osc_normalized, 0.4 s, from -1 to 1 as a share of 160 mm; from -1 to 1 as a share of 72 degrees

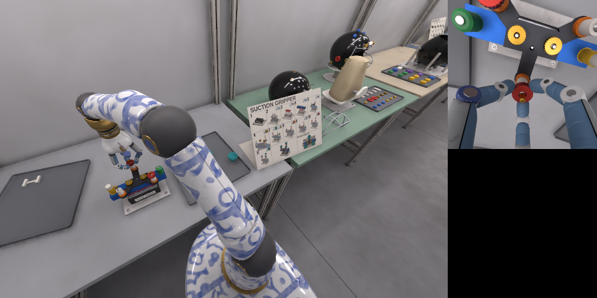R 546 226 147, 0 0 -100, 25 97 0, 23, tips 0 -20 146, 17 9 146, -16 10 146. Base. Head -30 47. Camera 9 111 657, 59 -34 -73, -50 -87 0

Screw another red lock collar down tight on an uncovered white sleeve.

[-0.003, 0.002, 0.000, 0.000, 0.001, -0.658, 0.89, 0.000, 0.000, 0.000, -0.007, 0.005, -0.001, -0.003, -0.010, -0.003, 0.000, 0.000, 0.000, 0.000, 0.000]
